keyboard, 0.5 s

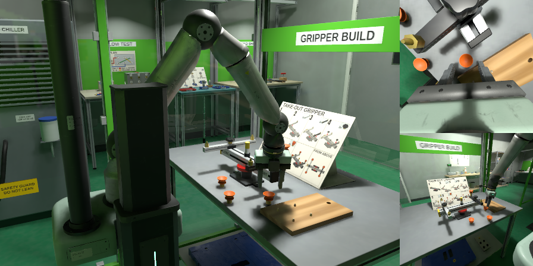R 231 442 975, 1 98 17, 100 0 -6, 56. Base. Camera 518, 0 26 97, 100 1 0

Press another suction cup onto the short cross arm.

> a1 f37 w7
